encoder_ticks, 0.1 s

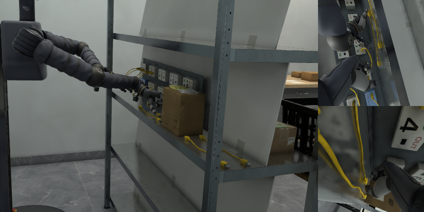R joints 60 -10 -67 36 -12 -86 31, 691 -102 24, 0 -82 -57, 100 0 -1, 12, tips 15 27 124, 15 66 125, 6 43 74, -9 40 66, -21 39 59. L joints 77 41 -105 116 6 -78 35, 576 180 80, 55 61 -57, -74 67 0, 13, tips 15 -27 124, 15 -67 125, 6 -44 74, -10 -40 66, -21 -39 60. Torso joints 756. Base. Camera 204 -1855 453, 26 94 -21, 97 -26 5
2734,1930,1286,2453,1911,1066,2395,12,15,27,124,15,66,125,6,43,74,-9,40,66,-21,39,59,2923,2511,857,3367,2114,1158,2444,13,15,-27,124,15,-67,125,6,-44,74,-10,-40,66,-21,-39,60,756,0,0,2048

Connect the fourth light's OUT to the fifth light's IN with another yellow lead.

2744,1917,1241,2409,1949,1082,2429,12,15,27,124,15,66,125,6,43,74,-9,40,66,-21,39,59,2925,2511,858,3369,2115,1157,2442,13,15,-26,124,14,-67,125,6,-44,73,-10,-40,66,-21,-39,60,755,0,0,2048
